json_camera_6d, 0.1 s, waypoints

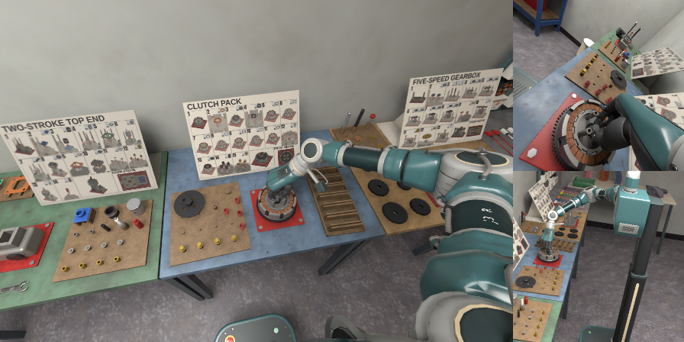R 73 88 750, 1 59 80, -98 15 -10, 2, tips 15 35 124, 16 60 125, 7 44 66, -10 41 58, -22 41 53. Base. Head -11 53. Camera 1529, 0 -60 -80
{"arm": {"position": [0.073, 0.088, 0.750], "rotation": [0.183, 0.789, -0.586, -0.983, 0.155, -0.099], "gripper": 0.002, "thumb": [0.015, 0.035, 0.124], "index": [0.016, 0.060, 0.125], "middle": [0.007, 0.044, 0.066], "ring": [-0.010, 0.041, 0.058], "little": [-0.022, 0.041, 0.053]}, "base": [0.000, 0.000, 0.000], "head": [-0.192, 0.924]}

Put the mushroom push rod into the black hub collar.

{"arm": {"position": [0.073, 0.092, 0.755], "rotation": [0.183, 0.789, -0.587, -0.983, 0.154, -0.100], "gripper": 0.000, "thumb": [0.016, 0.041, 0.123], "index": [0.017, 0.053, 0.123], "middle": [0.006, 0.044, 0.066], "ring": [-0.010, 0.042, 0.058], "little": [-0.021, 0.041, 0.053]}, "base": [0.000, 0.000, 0.000], "head": [-0.204, 0.916]}
